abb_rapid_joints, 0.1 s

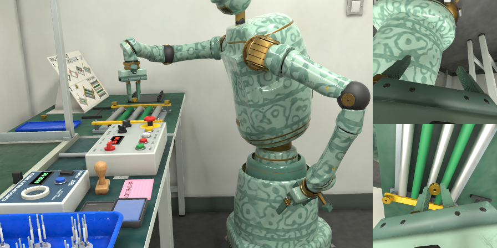R joints 99 29 -74 91 128 -127 -3, 577 -139 855, 0 0 -100, 94 33 0, 26. L joints -49 43 -19 96 141 -21 30, 28 258 485, 23 -59 -78, 93 37 -1, 110. Torso joints 166. Base. Camera 547 1545 1165, -11 -96 -25, -99 12 -4
T_ROB_R: MoveAbsJ [99.1,29.3,-74.2,91.4,127.9,-127.3,-3.5], vmax, fine, tool0;
T_ROB_R: g_MoveTo 26.0;
T_ROB_L: MoveAbsJ [-48.7,43.5,-18.5,96.4,141.1,-21.2,30.2], vmax, fine, tool0;
T_ROB_L: g_MoveTo 110.0;
Set_torso [165.6];
Set_base [0.0,0.0,0.0];

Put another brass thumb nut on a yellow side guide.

T_ROB_R: MoveAbsJ [96.6,24.7,-71.2,92.4,128.4,-131.7,-23.2], vmax, fine, tool0;
T_ROB_R: g_MoveTo 17.2;
Set_base [-0.1,0.0,0.0];
